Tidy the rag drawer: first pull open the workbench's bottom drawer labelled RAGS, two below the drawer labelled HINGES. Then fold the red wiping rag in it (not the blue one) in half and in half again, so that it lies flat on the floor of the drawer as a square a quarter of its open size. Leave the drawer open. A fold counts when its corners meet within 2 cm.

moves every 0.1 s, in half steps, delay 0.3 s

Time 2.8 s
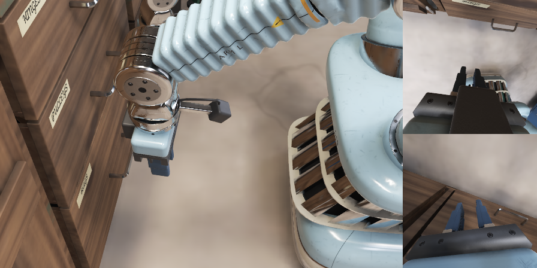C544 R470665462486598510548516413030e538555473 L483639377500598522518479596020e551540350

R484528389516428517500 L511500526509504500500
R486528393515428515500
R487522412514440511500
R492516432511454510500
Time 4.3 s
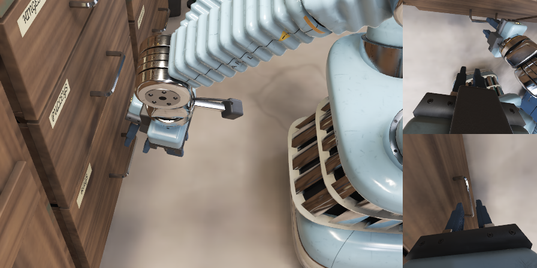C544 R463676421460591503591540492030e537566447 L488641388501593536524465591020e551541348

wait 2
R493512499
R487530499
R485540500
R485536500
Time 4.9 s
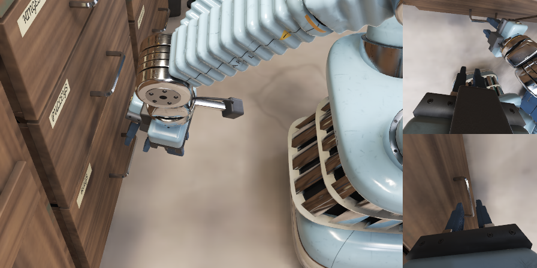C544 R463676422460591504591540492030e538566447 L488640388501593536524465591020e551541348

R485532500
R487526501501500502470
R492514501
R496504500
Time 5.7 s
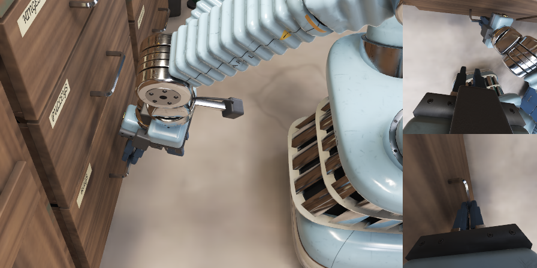C544 R458687422459591504591541492010e533577446 L488640388501593536524465591020e551541348

R508504499
R523504498
R545504498498502496500
R567504494
R585504494499502494500
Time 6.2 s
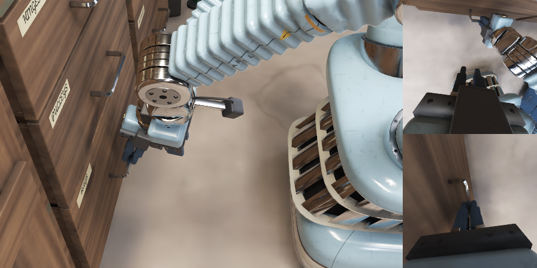C544 R458687422458591504591542493010e533577445 L488640388501593536524465591020e551541348

R599504492499502492500
R610506491
R613506490500502491500
R614506491500502489500
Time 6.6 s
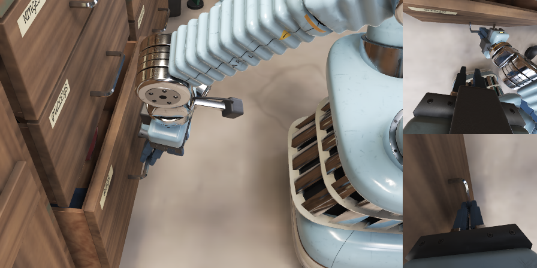C544 R470687421459591503591541493010e538571440 L488640388501593536524465591020e551541348

R612506490500502489500
R612506490
R613506490500502491500
R613506490500502491500
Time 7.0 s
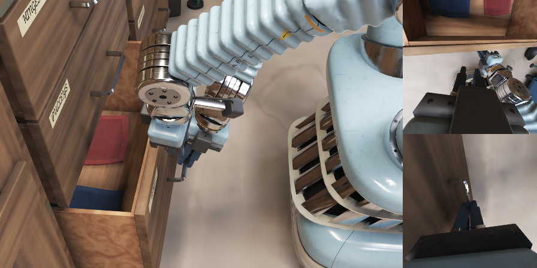C544 R491687419463593503592537493010e550564430 L488640388501593536524465591020e551541348

R612506490500502491500
R612506490499502492500
R609506489499502492500
R596506491499502492500
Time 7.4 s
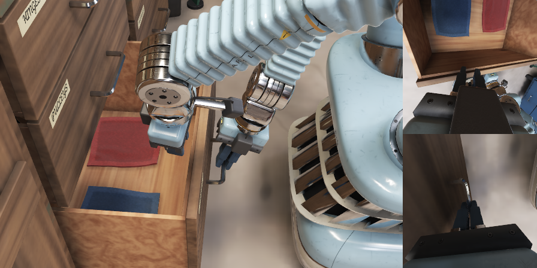C544 R514687417466594503594534492010e567559419 L488640388501593536524465591020e551541348

R582506492
R565506493
R552506495
R533506496
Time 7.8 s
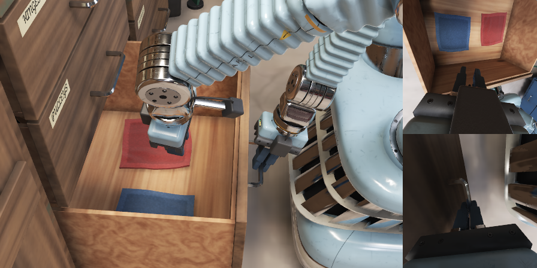C544 R530687415469595503595531492010e577557414 L488640388501593536524465591020e551541348

R519506498
hold
hold
hold
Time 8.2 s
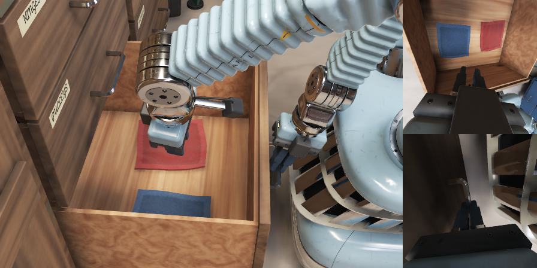C544 R538687415469595503595531492010e585557412 L488640388501593536524465591020e551541348

R506506499498502496520 L504510514499508503512
R506504499 L506524528495516504500
R504500500 L510542548492528506500
R502488499 L511552561489534509500
R500468500 L513564571488540512500
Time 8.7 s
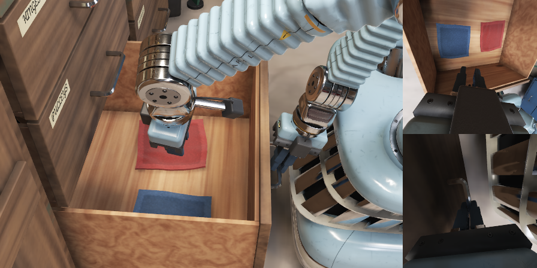C544 R538687415470595503595531493014e585557412 L488641389501594535526466590021e550541348

R502442504499500498500 L514568572488544512500
R505414517499500492500 L513570575488546512500
R512402538499500483500 L512568573488544512500
R521420572498502466500e409418680 L512566571488542512500
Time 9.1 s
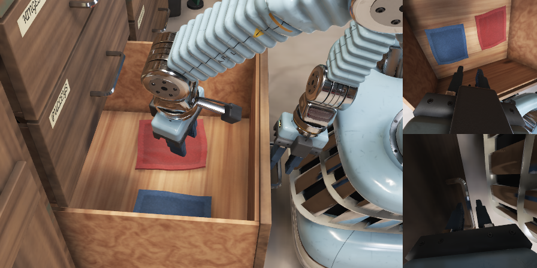C544 R539686414471596502595529492030e584554414 L490652400503596528547474584032e543545354

R531448600497502453500e392450698 L513562569488540512500
R531470620495500454500e411476685 L511564570488542512500
R526478628496500467500 L512566571486542513500
R520484635498500475500 L511568576486546513500
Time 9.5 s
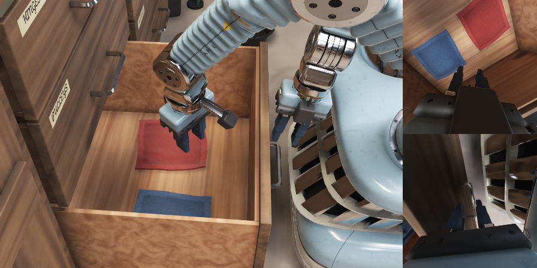C544 R541669422482598502598518491030e575537440 L493667415503598519573485567032e533551367

R515488638500500480500 L512568578487548515500
R514490636499500483500 L511566576488544512500
R514490636499500483500 L512562578490538511500
R513490634500500485500 L511556576490534511500
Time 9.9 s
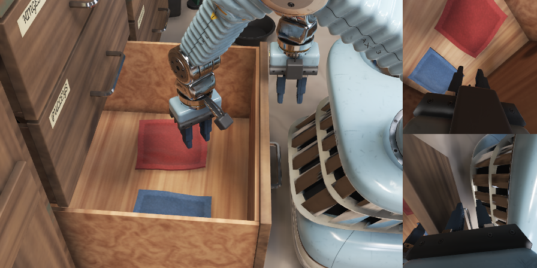C544 R546664447507600499599492491030e564532474 L495681430499600509591497542032e527559387

R513490630500500485500 L512548571491530508500
R512492606501500487500 L507538551494520507500
R509494579502500490500 L504532529497512503500
R504494544 L501520513
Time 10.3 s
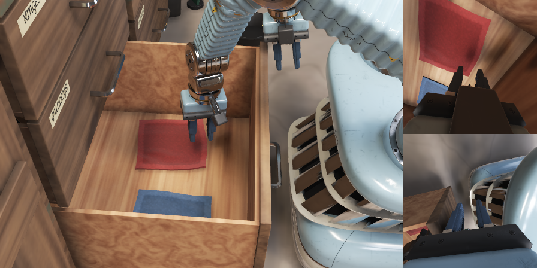C544 R549662474519598497598481491030e567532496 L498695445493600502599506514032e526569407

R501496517501500497500 L500508504
hold
hold
R502498499
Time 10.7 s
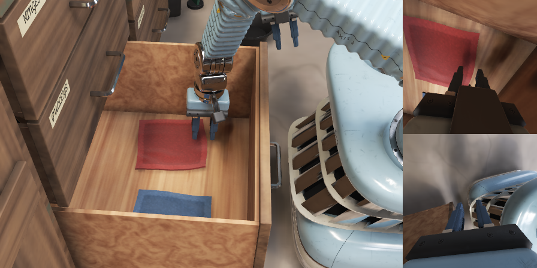C544 R550661491525597497596475491030e571533505 L499702453491600499600509504032e527576416

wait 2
R501498497 L501496497
hold
L499496498
hold
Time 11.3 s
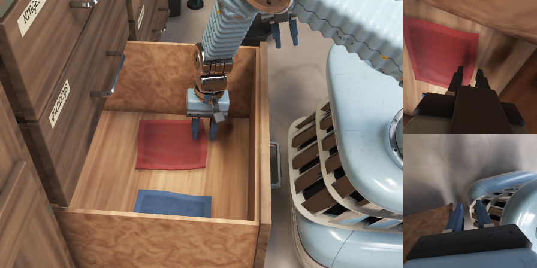C544 R550661492526597497596474491030e571533505 L499702453491600499599509504032e527576416

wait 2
L500510500
L499522503501498502500
L499524503
L499516503500498500492
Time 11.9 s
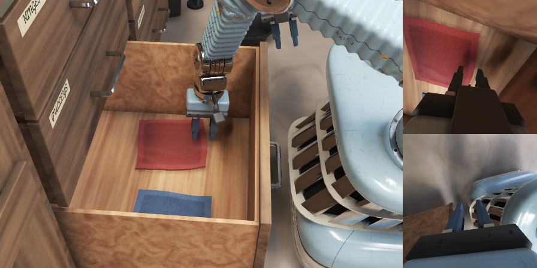C544 R550661491526597497596474491030e570533505 L498702453491600499599509504032e527576416

L497508499
L501504497500500500484
L502500499
L503500501500500500493
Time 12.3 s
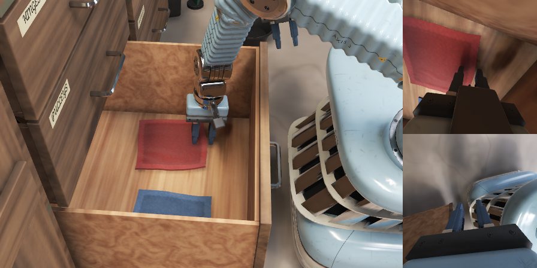C544 R550661491526597497596474491030e571533505 L498707453490600499599510505024e527580418

L502500499500500500493
L502502499
hold
L502498499
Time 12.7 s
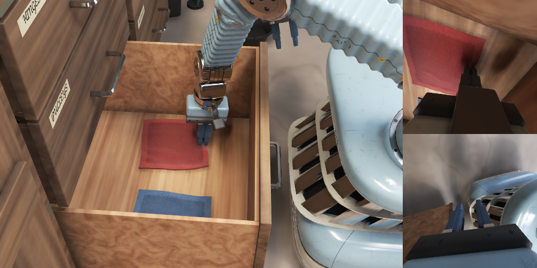C544 R551661491526597497596474491030e570533505 L498707453490600499599510505005e527580418

L496484500
L488468499501500502500
R501496497 L476454500
L467450499501500502500
L458454499499500503500
L452462499500500504500
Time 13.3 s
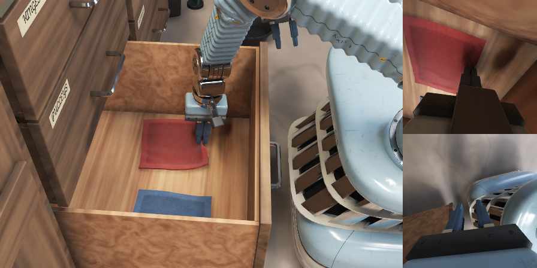C544 R550661491526597497596474491030e570533505 L497705453490599499599510505005e527579417

L450474500500500504500
L454480500
L472488501501500502500
L488494499
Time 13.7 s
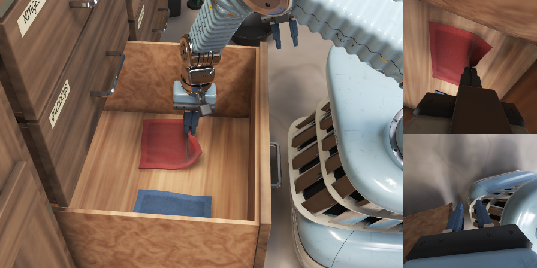C544 R551661491526597497596474491030e570533505 L489696453488599499599512505005e526575412

hold
hold
hold
hold
